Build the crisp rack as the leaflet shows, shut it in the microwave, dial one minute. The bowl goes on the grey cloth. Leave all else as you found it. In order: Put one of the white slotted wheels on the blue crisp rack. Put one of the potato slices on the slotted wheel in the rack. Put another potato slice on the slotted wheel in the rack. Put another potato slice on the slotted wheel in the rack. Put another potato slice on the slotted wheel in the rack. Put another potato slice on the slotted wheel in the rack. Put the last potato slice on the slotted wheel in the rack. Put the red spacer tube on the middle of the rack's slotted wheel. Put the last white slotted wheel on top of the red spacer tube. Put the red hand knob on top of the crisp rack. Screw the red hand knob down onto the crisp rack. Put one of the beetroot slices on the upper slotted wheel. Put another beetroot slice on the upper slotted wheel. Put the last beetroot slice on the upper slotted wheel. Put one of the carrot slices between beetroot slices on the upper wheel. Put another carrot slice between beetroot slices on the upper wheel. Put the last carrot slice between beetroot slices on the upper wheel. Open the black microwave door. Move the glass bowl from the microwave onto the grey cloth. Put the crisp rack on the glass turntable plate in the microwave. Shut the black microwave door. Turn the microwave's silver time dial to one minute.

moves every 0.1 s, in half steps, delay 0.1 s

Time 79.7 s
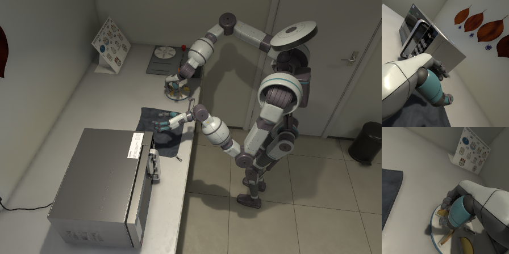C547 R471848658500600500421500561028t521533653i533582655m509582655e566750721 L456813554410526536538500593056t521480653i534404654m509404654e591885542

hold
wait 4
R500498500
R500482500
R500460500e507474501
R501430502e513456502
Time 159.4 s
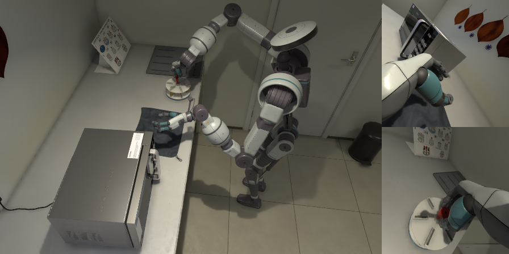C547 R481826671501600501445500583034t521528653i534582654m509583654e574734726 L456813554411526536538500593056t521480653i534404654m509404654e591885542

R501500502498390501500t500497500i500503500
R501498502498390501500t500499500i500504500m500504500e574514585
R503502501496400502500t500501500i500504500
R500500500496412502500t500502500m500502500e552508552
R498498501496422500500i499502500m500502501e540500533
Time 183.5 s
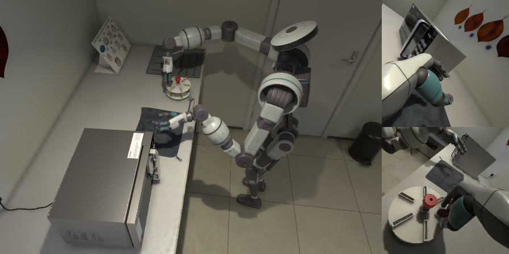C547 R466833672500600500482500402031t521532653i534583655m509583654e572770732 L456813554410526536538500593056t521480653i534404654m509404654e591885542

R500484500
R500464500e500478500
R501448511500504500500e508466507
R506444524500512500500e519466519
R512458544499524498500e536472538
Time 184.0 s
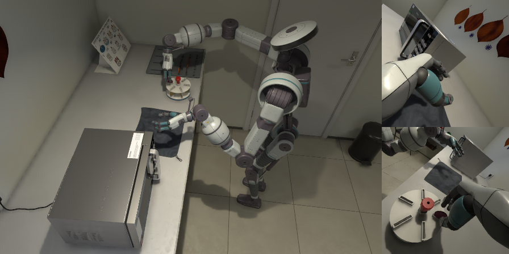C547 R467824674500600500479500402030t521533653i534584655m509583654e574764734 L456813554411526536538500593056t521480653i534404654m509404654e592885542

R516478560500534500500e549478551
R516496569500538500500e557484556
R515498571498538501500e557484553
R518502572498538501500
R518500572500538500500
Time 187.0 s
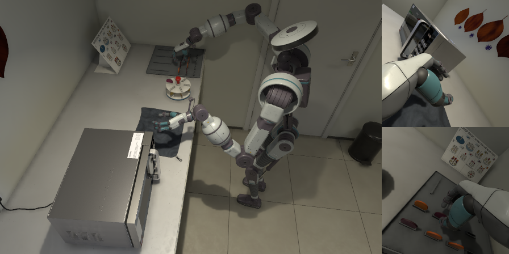C547 R484846749500600499401500513028t521534653i533581654m509583654e617754765 L456813554411526536538500593056t521480653i534404654m509404654e592885542

R502530499t500505500i500496500m500495500
R502518499t500504500i500496500m500495500
Rt500504500i500495500m500495500e496496497
Rt500504500i500495500m500495500
Rt500504500i500495500m500495500
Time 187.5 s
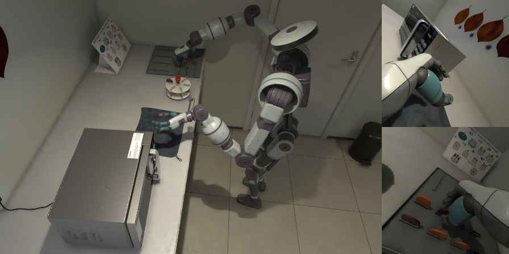C547 R484850749500600499401500513013t522541653i534573655m509575654e617755765 L456813554410526536538500593056t521480653i534404654m509404654e592884542

Rt500504500i500495500m500495500
Rt500504500i500495500m500495500
Rt500505500i500495500m500495500
Rt500505500i500495500m500495500
Rt500501500i500499500m500499500
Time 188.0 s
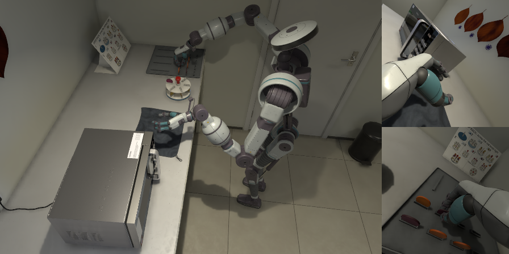C547 R484850749500600499401500513002t522545654i534567655m509568655e617755765 L456813554410526536538500593056t521480653i534404654m509404654e592884542

Rt500505498i499497499m500499499
Rt501509497i499496498m500497498
Rt501512495i498494497m499496497
Rt501511496
Rt501511497i499493498m499494498
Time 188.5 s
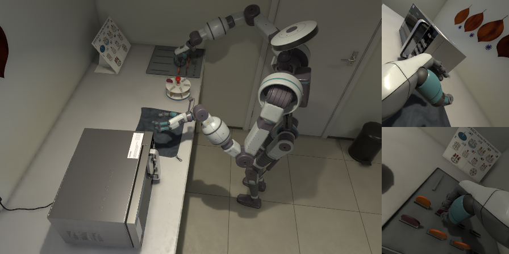C547 R484850749500600499401500513000t522547652i533567655m509568654e617755765 L456813554411526536538500593056t521480653i534404654m509404654e592884542

Ri499493498
R500496500
R500482500
R501460497
R500430491
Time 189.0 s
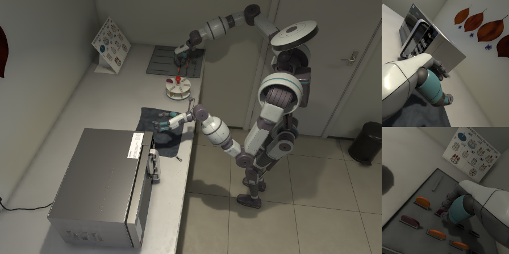C547 R484846749500600499401500513000t522547653i534566655m509567655e618754765 L456813554411526536538500593056t521480653i534404654m509404654e592884542

R500414479e511460499
R502416452502494499500e506456495
R501436420502486499500e495466491
R500450401500484500500e489468488
R501464395499484498500
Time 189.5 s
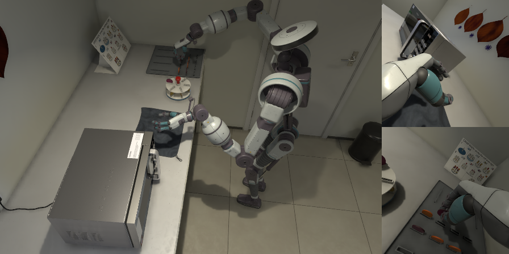C547 R485829737499600500400499507000t522547653i534566655m509567655e619746764 L456813554410526536538500593056t521480653i534404654m509404654e591885542

R502466393499484498500
R502462393500484500500e477476483
R505466393500482500500e476472481
R505466393499482498500e473472478
R503472394499482498500e471480479
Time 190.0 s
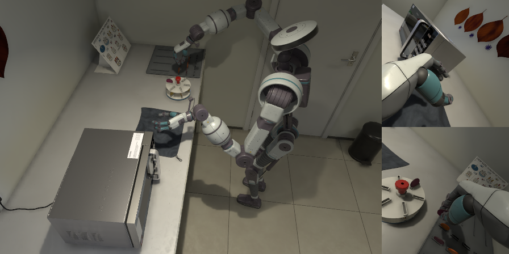C547 R486819707500600500400500491000t522547653i534566655m509567655e612738759 L456813554410526536538500593056t521480653i534404654m509404654e592885542

R502472393498482501500e467482477
R503478394498484501500e465478473
R507482393499486498500
R505484389499486498500
R504492387500484500500e455488465
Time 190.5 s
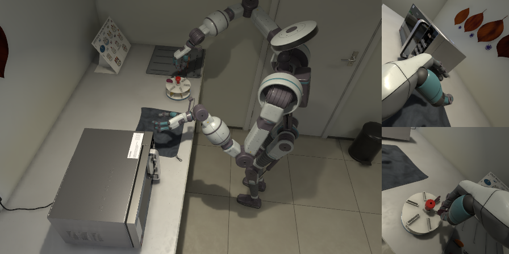C547 R487813679500600500403500477000t522547653i534566655m509567655e603733752 L456813554410526536538500593056t521480653i534404654m509404654e591885542

R503504390498484501500e450490461
R502512397498484501500e450496461
R501542425499488498500e456514471
R502564456e467526484
R502568483498498501500e479530495
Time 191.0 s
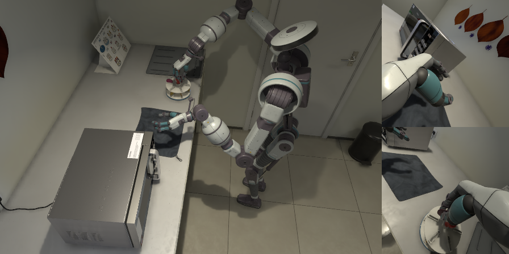C547 R487821657501600501406501466000t522547653i534566655m509567655e591734743 L456813554410526536538500593056t521480653i534404654m509404654e592884542

R501548497
R502522504
R503508501
hold
hold
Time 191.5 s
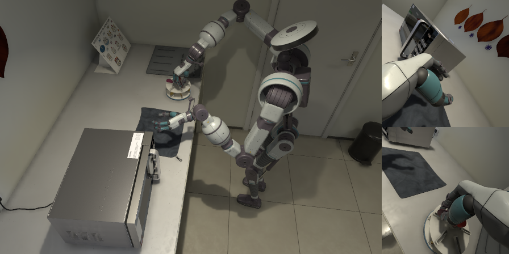C547 R488827656500600500406500466000t522547653i534566655m509567655e590737743 L456813554410526536538500593056t521480653i534404654m509404654e591885542

hold
R497506499
R497510499
R497512499
R496510497500502500500
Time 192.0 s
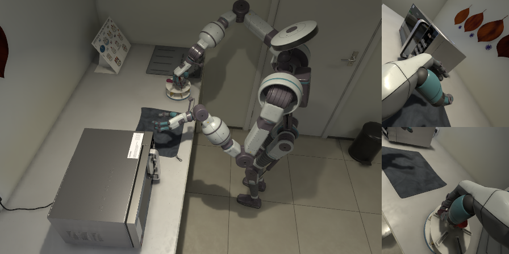C547 R487829656500600500406500465000t522547653i534566655m509567655e589738743 L456813554411526536538500593056t521480653i534404654m509404654e592885542

R498512496
R499512498
R500512500
R498512501
R500510500
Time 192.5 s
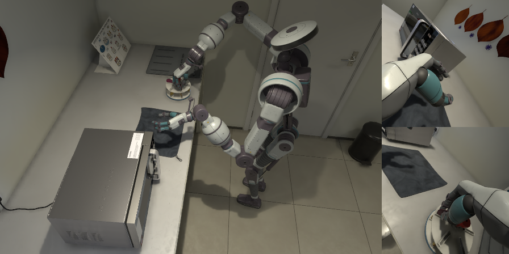C547 R487832656500600500406500466000t522547653i534566655m509567655e588740743 L456813554410526536538500593056t521480653i534404654m509404654e592885542

hold
R500500500
hold
hold
Rt500506498i499496498m500497498
Rt500501500i500499500m500499500
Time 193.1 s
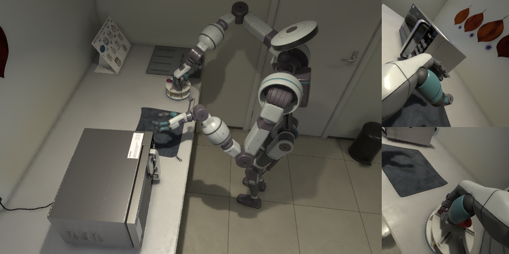C547 R487833656500600500406500466000t522547653i534566655m509567655e588741743 L456813554410526536538500593056t521480653i534404654m509404654e592885542

Rt500499500i500501500m500501500
Ri500501500
Rt500499500i500501500m500501500
Ri500502500m500501500
Rt500496500i500505500m500505500
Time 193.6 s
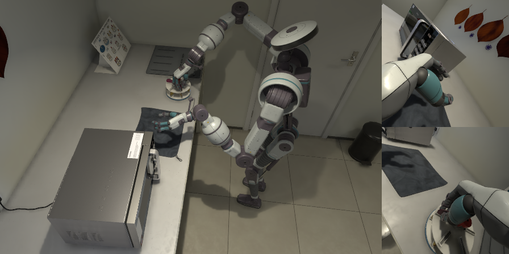C547 R487833656500600500406500466003t521545654i534568655m509569655e588741743 L456813554410526536538500593056t521480653i534404654m509404654e592885542

Rt500492500i500509500m500508500
Rt500490500i500511500m500511500
Rt500490500i500511500m500511500
Rt500494500
hold
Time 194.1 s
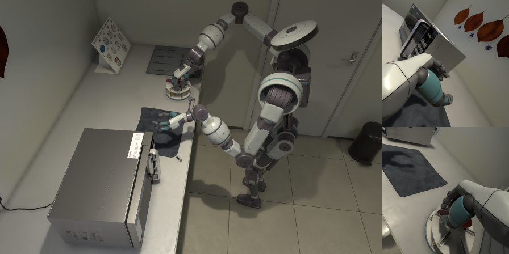C547 R487833656500600500406500466027t521534654i534581655m509581655e588741743 L456813554410526536538500593056t521480653i534404654m509404654e592885542

hold
hold
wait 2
R500492500
R500474500
R500450504e513466500
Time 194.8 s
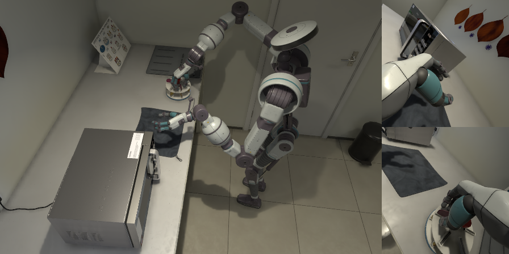C547 R487832656500600500406500466031t521532654i534583655m509584655e588741743 L456813554411526536538500593056t521480653i534404654m509404654e592885542

R503430514500502500500
R506432537500506500500
R511458573500512500500e552482534
R514486599499518498500e557492540
R515500610499520498500
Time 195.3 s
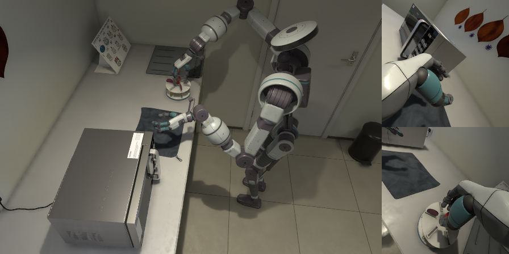C547 R489818669499600500403499474031t521532654i534583655m509584655e599733749 L456813554411526537538500593056t521480653i534404654m509404654e592885542

R514506608502520499500
R515510605502520499500e556510538
R516516603502520499500e554510535
R514520603500520500500e551514532
R515528605500520500500e548522531
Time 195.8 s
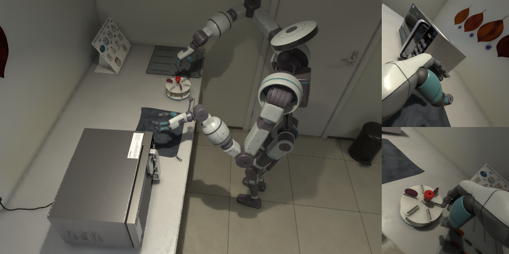C547 R493821696500600500400500492031t521532654i534583655m509584655e613737759 L456813554411526536538500593056t521480653i534404654m509404654e592885542

R515530605502520499500e547522529
R513532602502520499500e543522525
R511538598500520500500e536524522
R512550587500518500500e527526517
R510566567503514501500e516532514
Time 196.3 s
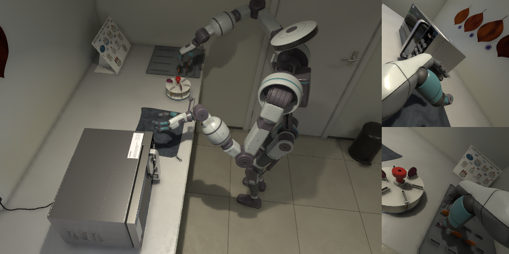C547 R496831722500600499400500509031t521532654i534583655m509584655e623743765 L456813554411526536538500593056t521480653i534404654m509404654e592885542

R506566542503508501500e505530509
R502556521e495522503
R498536505e494516501
R499514498
hold
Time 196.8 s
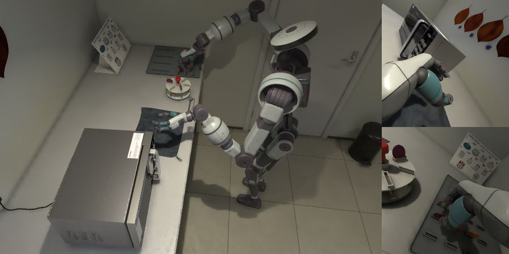C547 R497843728500600500401500513031t521532654i534583655m509584655e623748766 L456813554410526536538500593056t521480653i534404654m509404654e591884542

hold
hold
R501516502t500505500i500496500m500496500
R501532502t500507500i500494500m500495500
R503540501i500494500m500495500
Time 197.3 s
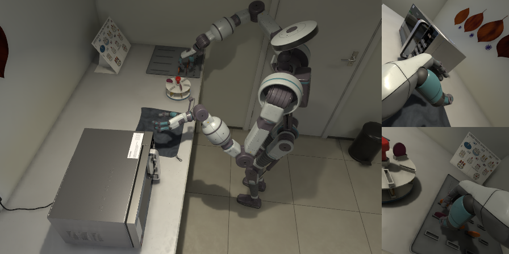C547 R497845728500600500401500513027t521534654i534581655m509582655e623749766 L456813554410526536538500593056t521480653i534404654m509404654e592884542

R500532500t500506500i500494500m500494500
R500518500t500505500i500494500m500495500
R500506500t500505500i500494500m500494500
Rt500505500i500493500m500494500
Rt500505500i500493500m500494500
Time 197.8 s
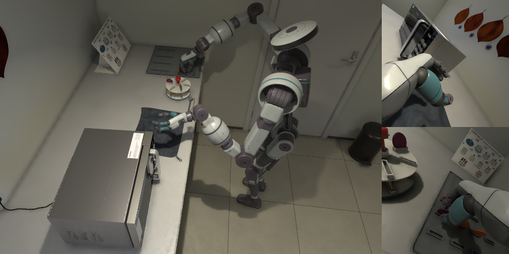C547 R497850728500600500401500513007t522544654i534571655m509572655e622753767 L456813554410526536538500593056t521480653i534404654m509404654e592885542

Rt500505500i500493500m500494500
Rt500506499m500494499
Rt500504499i499497499m500499499
Rt500509497i498495498m500498498
Rt501513495i498493496m500496497
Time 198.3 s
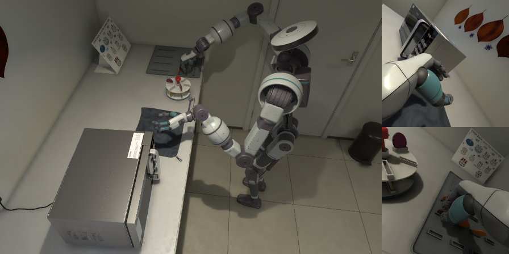C547 R497850728500600500401500513001t522547654i534567656m509568655e622753767 L456813554411526536538500593056t521480653i534404654m509404654e592885542

hold
Rt501511496
hold
hold
R502480499e501482497
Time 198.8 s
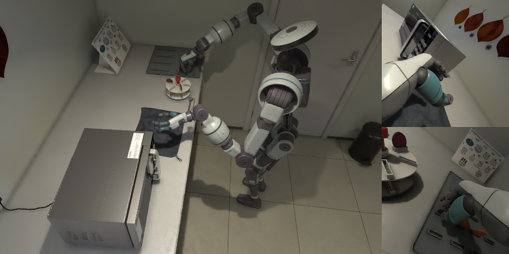C547 R497850728500600500401500513000t522548653i534567655m509568654e622753767 L456813554410526536538500593056t521480653i534404654m509404654e592885542

R501456497
R499426494
R500412487499502498500
R497404465499514498500e499454489
R494410442500526500500e477446478
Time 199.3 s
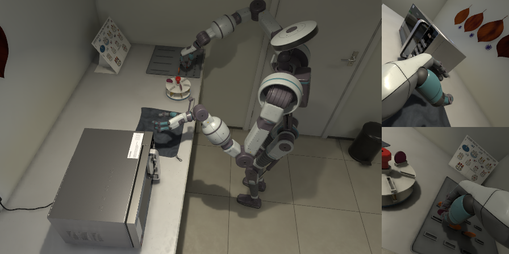C547 R497832725500600500401500517000t521548653i534567655m509568654e624744766 L456813554410526536538500593056t521480653i534404654m509404654e592885542

R490424421502534499500e458442468
R488436409502536499500e443448460
R486452401502536499500e428452450
R488472396499538498500e417458442
R485486390499538498500e408464433
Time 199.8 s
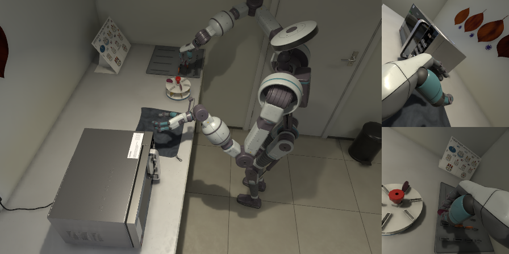C547 R495817702499600499411500546000t521548653i534567655m509568654e610732755 L456813554410526536538500593056t521480653i534404654m509404654e592884542

R486502392502536499500e404476429
R489528411502528499500e415492437
R493548436502518499500
R497552468502510499500
R500542491
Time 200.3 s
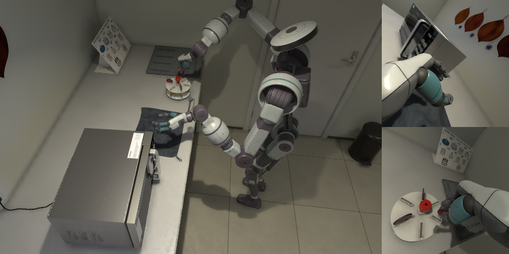C547 R492824682500600500424500565000t521548653i534567655m509568654e591731742 L456813554410526536538500593056t521480653i534404654m509404654e591885542

R501524502
hold
R499500498
Rt502511497
R500502500
